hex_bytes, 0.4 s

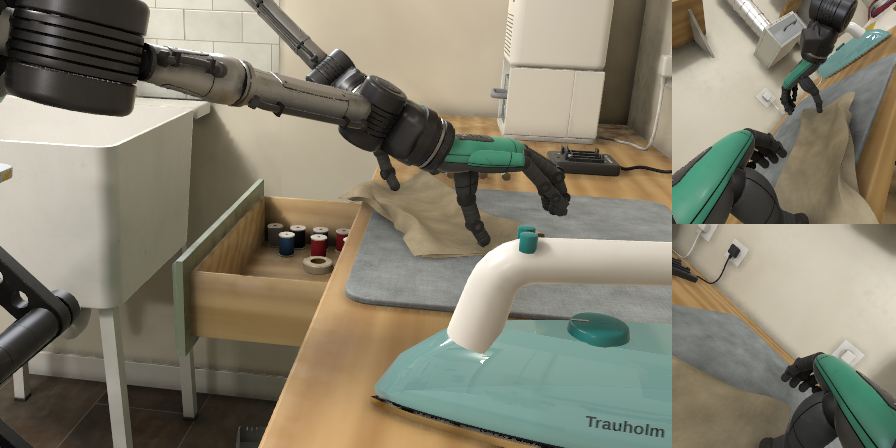R 220 255 836, 45 89 7, 88 -46 14, 73, tips 15 3 125, 21 91 126, 4 91 125, -12 91 122, -27 92 108. L 121 255 1040, 38 87 -30, -59 48 65, 72, tips 16 -4 124, 21 -91 125, 4 -91 125, -12 -91 121, -28 -92 108. Camera 471, 1 31 95, 100 -3 0

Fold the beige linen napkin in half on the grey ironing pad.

8008008008008008003EC8008008008008008008008008008008008008008008007F477F69381180081967B81373E7F980086180080082D7F380084B8017FF84980A
